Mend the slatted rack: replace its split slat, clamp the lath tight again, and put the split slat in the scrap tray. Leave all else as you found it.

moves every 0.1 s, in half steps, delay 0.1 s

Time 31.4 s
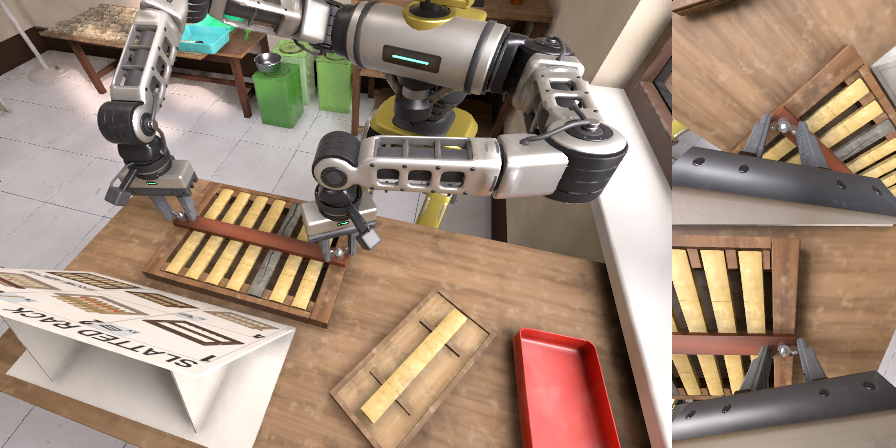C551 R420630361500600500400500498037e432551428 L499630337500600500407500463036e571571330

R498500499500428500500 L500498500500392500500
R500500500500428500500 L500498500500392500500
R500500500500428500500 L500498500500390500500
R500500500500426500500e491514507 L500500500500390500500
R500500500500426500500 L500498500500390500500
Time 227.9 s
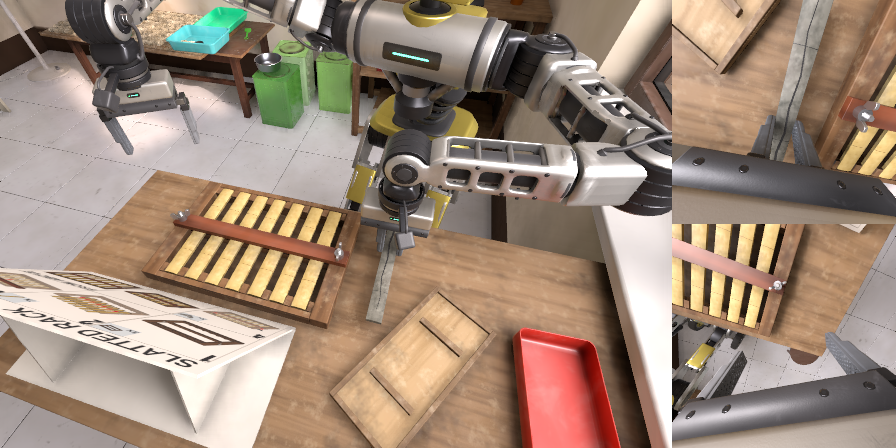C551 R417601381499600501403499475110e428545452 L523633340500600501404500528025e594574326

L538466454
L544472450500498500500
L548476445
L551482442
L553484441
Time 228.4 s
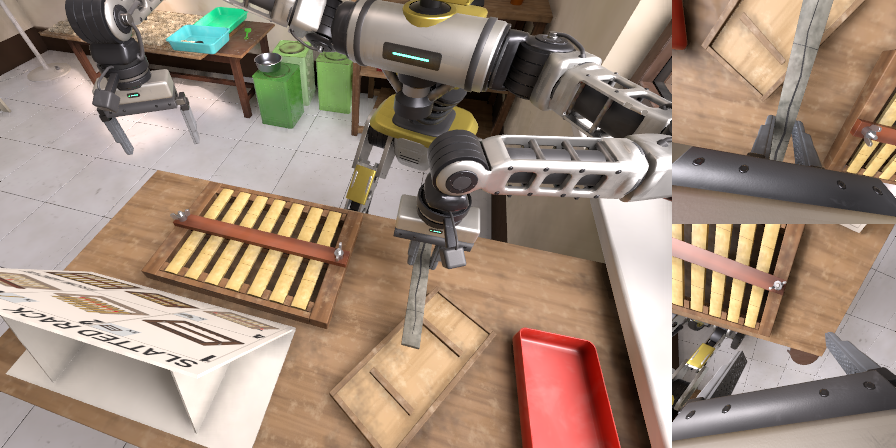C551 R417601381499600501403499475110e428545452 L536623326499600501404499527025e607571328

L554484439499498497500
L553486436e536492513
L554490434
L554496434
L554498434500498500500
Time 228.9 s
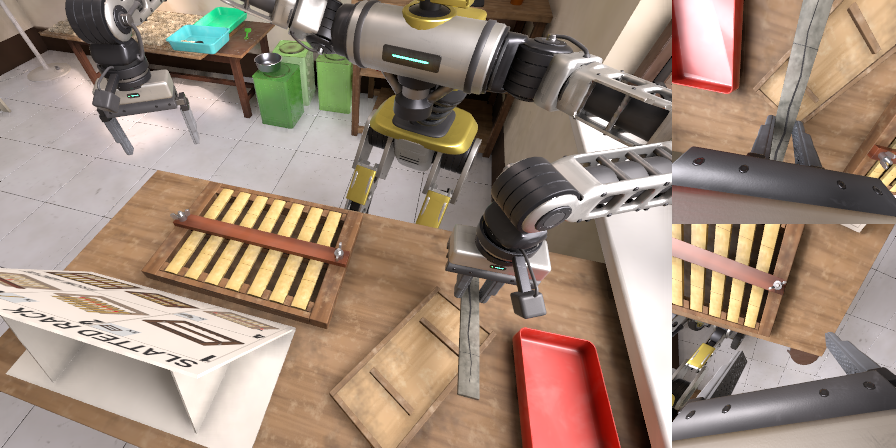C551 R417601381499600501403499475110e428546452 L549620310500600501404500526025e618570331

L552498434
L550500437
L551502442498498499500
L548506445
L543508447e504496501
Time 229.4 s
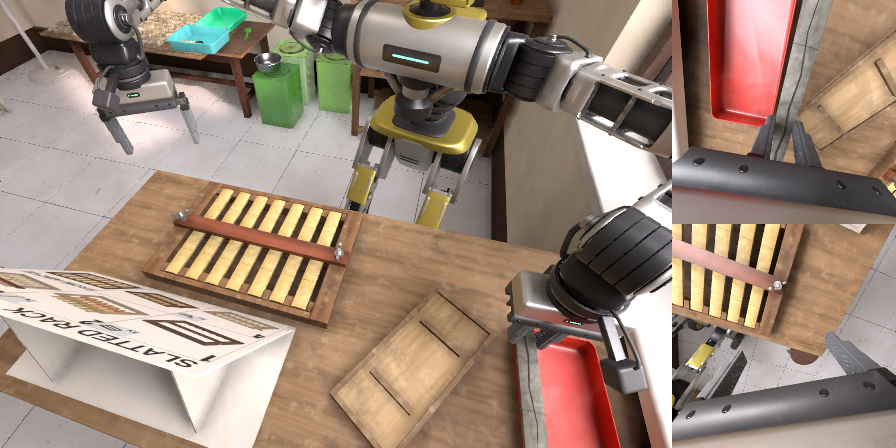C551 R417601381499600500403499475110e428546452 L565620291500600501403500525025e623572333

L537512452
L530516458
L524524464500498500500
L517524470
L511526483
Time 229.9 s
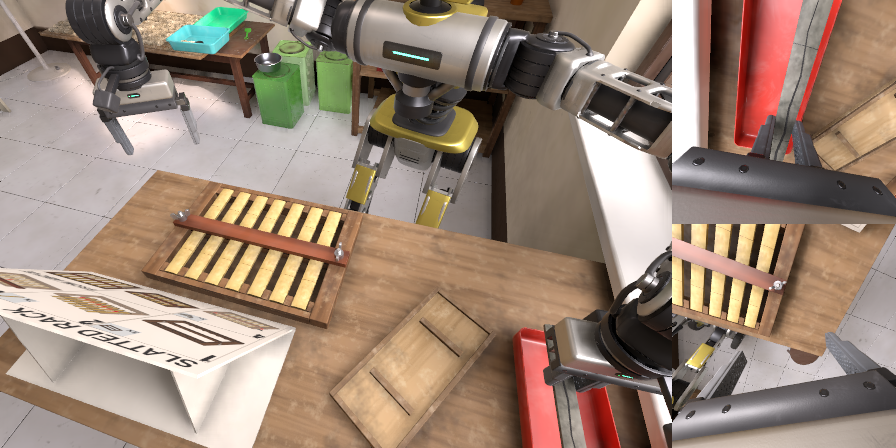C551 R417601381499600501403499475110e428545452 L574625279500600501403500524025e622572333

L503524491
L501514496498498499500
hold
hold
hold
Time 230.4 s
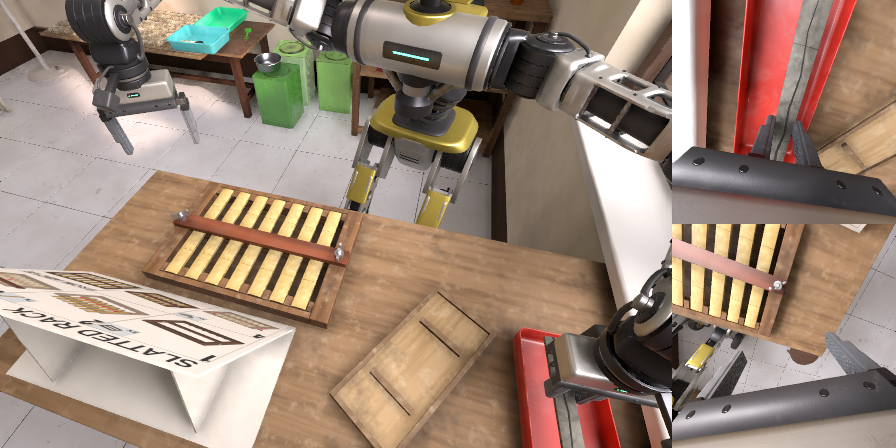C551 R417601381499600501403499475110e428545452 L575629277500600500403500523025e621574332

L500500500
L500504500
L501510498
L503512499
L503510499
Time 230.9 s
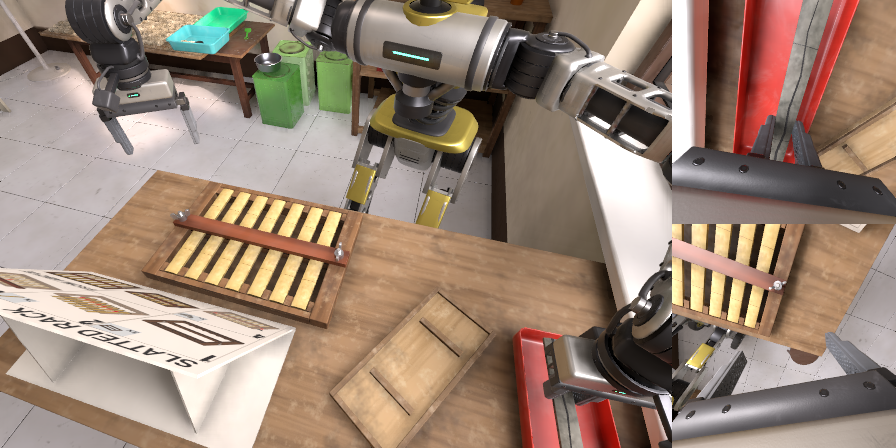C551 R417601381499600501403499475110e428545452 L575630277500600500403500523025e621574332

L501510498
L501512498
L500512500
L500510500
L500510500
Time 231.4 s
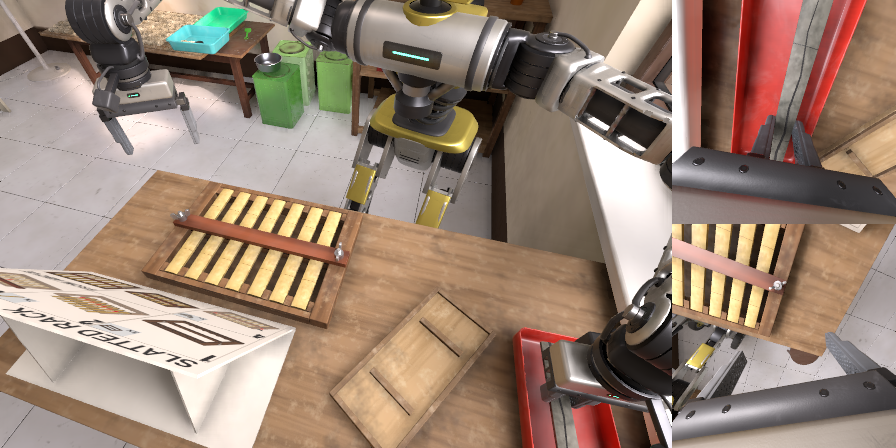C551 R417601381499600501403499475110e428545452 L575633277500600500403500523025e621576332

L500512500
L500512500
L500510500
L500510500
L500512500
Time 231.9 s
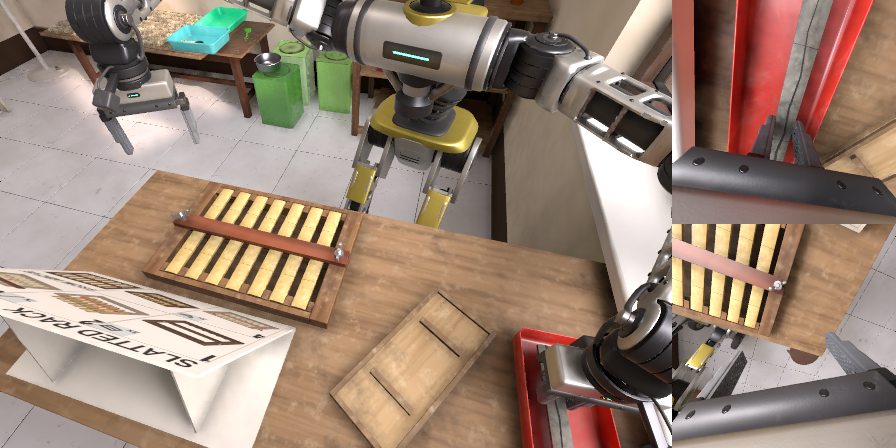C551 R417601381499600501403499475110e428545452 L575636277500600500403500523025e621577332

L500512500
L500510500
L500510500
L500510500
L500508500
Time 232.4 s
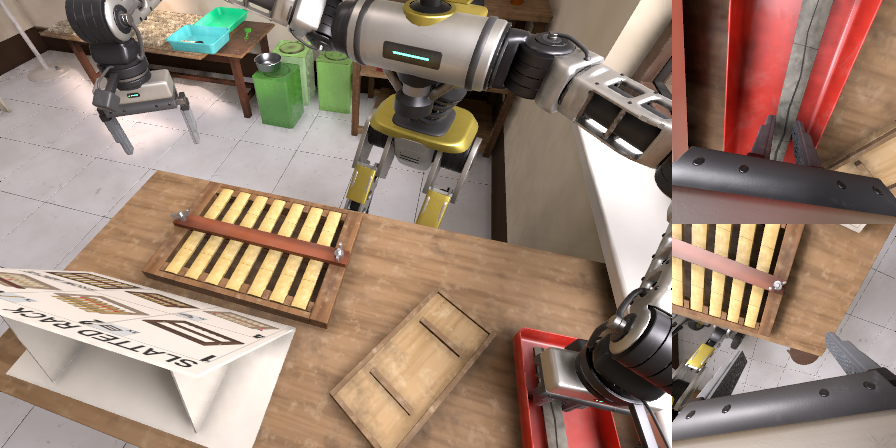C551 R417601381499600501403499475110e428545452 L575639277500600500403500523025e621578332

L500506500
L500506500
L500500500
hold
hold
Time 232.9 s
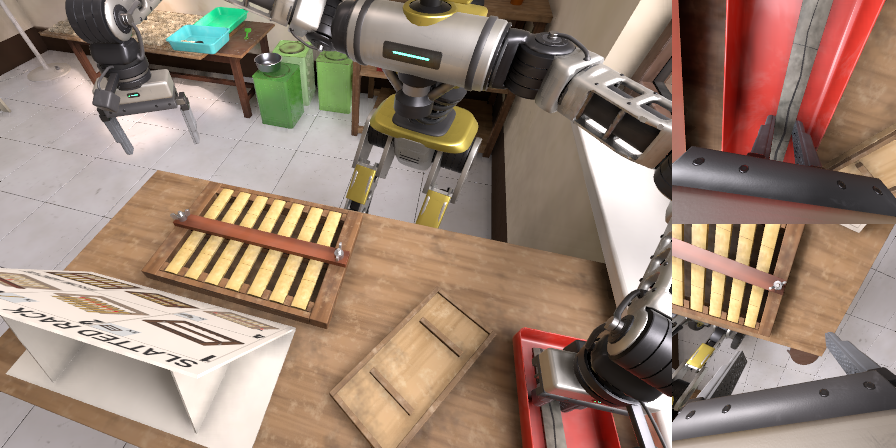C551 R417601381499600500403499475110e428545452 L575640277500600500403500523025e621578332

hold
hold
hold
L500500500500500500515
hold
